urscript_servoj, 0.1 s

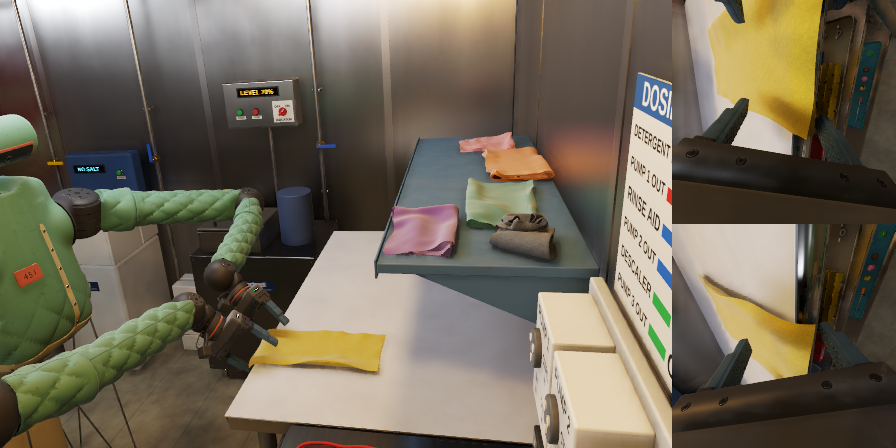R joints 86 36 -101 122 -150 68 -7, 742 13 908, 71 24 -66, -63 -21 -75, 86. L joints 75 51 -90 129 27 -70 -14, 733 127 907, 75 -16 -64, -63 14 -77, 85. Torso joints 628. Base. Camera 1285 -1011 1646, -29 89 -34, 96 28 -8
servoj([1.4982, 0.6225, -1.7567, 2.1370, -2.6104, 1.1952, -0.1211]) # right
rq_move(55) # right
servoj([1.3098, 0.8895, -1.5676, 2.2435, 0.4626, -1.2151, -0.2380]) # left
rq_move(58) # left
set_torso([0.628])
set_base([0.000, 0.000, 0.0000])

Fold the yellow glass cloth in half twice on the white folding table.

servoj([1.4991, 0.6306, -1.7503, 2.1526, -2.6257, 1.2006, -0.1134]) # right
rq_move(87) # right
servoj([1.3112, 0.8949, -1.5614, 2.2592, 0.4483, -1.2226, -0.2318]) # left
rq_move(88) # left
set_base([0.000, 0.000, -0.0001])
